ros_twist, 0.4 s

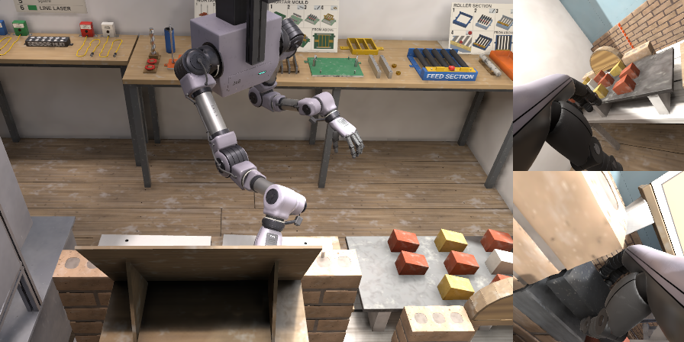R 650 -434 248, -16 -35 -92, 81 -58 7, 50, tips 15 14 124, 23 79 125, 5 79 126, -14 79 122, -33 72 109. L 372 269 192, 34 0 -94, -94 0 -34, 85, tips 15 3 125, 25 -97 126, 5 -97 126, -15 -97 122, -38 -94 107. Base. Camera 1252 -1014 1297, -57 52 -63, 65 76 3

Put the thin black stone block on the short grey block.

right_twist: {linear: {x: -0.001, y: 0.000, z: -0.055}, angular: {x: 0.00, y: 0.00, z: 0.00}}
right_gripper: {position: 0.035}
right_thumb: {thumb_x: 0.000, thumb_y: 0.000, thumb_z: 0.000}
right_index: {index_x: 0.000, index_y: 0.000, index_z: 0.000}
right_middle: {middle_x: 0.000, middle_y: 0.000, middle_z: 0.000}
right_ring: {ring_x: 0.000, ring_y: 0.000, ring_z: 0.000}
right_little: {little_x: 0.000, little_y: 0.000, little_z: 0.000}
left_twist: {linear: {x: 0.000, y: 0.000, z: 0.000}, angular: {x: 0.00, y: 0.00, z: 0.00}}
left_gripper: {position: 0.085}
left_thumb: {thumb_x: 0.000, thumb_y: 0.000, thumb_z: 0.000}
left_index: {index_x: 0.000, index_y: 0.000, index_z: 0.000}
left_middle: {middle_x: 0.000, middle_y: 0.000, middle_z: 0.000}
left_ring: {ring_x: 0.000, ring_y: 0.000, ring_z: 0.000}
left_little: {little_x: 0.000, little_y: 0.000, little_z: 0.000}
cmd_vel: {linear: {x: 0.000, y: 0.000}, angular: {z: 0.000}}
